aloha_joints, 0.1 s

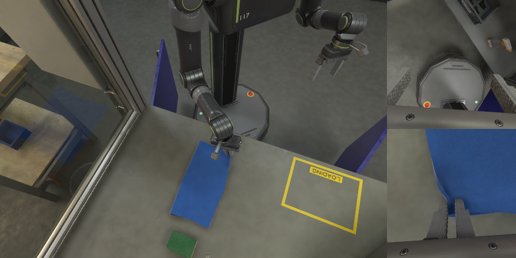R joints 0 4 102 11 -95 44, 413 -232 722, 11 12 -99, -66 -74 -17, 10. L joints -13 18 139 34 -109 22, 305 236 853, 19 -26 -95, 3 -96 27, 110. Torso joints 735. Camera 739 -429 1666, -46 9 -88, 37 93 -9
[-0.230, 0.306, 2.421, 0.594, -1.895, 0.376, 1.00, 0.001, 0.075, 1.786, 0.201, -1.667, 0.764, 0.09, 0.735]

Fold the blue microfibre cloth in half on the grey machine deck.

[-0.230, 0.306, 2.421, 0.594, -1.896, 0.376, 1.00, -0.007, 0.086, 1.784, 0.211, -1.658, 0.763, 0.04, 0.735]
